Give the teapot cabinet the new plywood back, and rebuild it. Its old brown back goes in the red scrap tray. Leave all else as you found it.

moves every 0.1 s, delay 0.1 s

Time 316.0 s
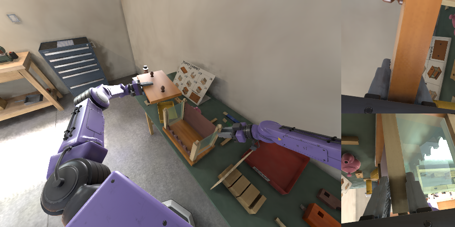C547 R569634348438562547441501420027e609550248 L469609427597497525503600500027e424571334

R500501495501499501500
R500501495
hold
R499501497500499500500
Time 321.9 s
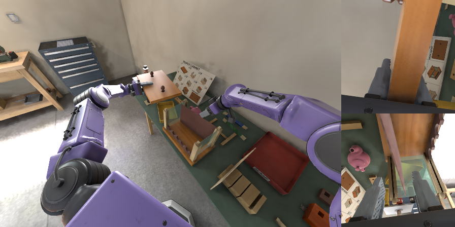C547 R548619372465584542424501435045e567539267 L470609427597497525503600500027e425571334

R495505506
R499501501
hold
hold
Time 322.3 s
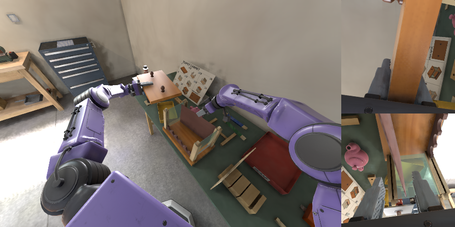C547 R547621374465583543424501435045e567541269 L469609427597497525503600500027e424571334

hold
R502512498501499500500
R503525498
R502534497500499499500
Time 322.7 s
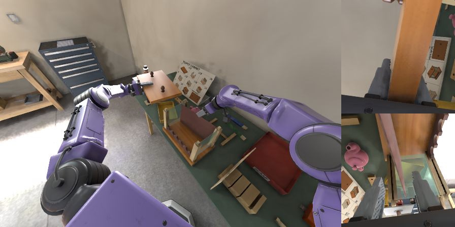C547 R547625374465583543425502434045e568543269 L470609427597497525503600500027e425571334

R501532499500499499500
R500528499
R500523499
R500514498
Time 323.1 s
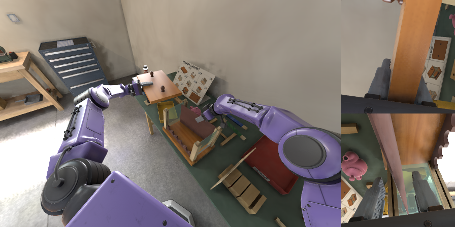C547 R547635374465584542425502434045e568548271 L470609427597497525503600500027e424571334

hold
hold
hold
hold
R500499499500500500460
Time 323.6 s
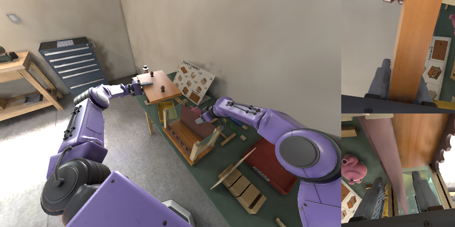C547 R547637374465584542425502434045e568550272 L470609427597497525503600500027e424571334

R500499499500500500460
R500499499500500500475
hold
hold
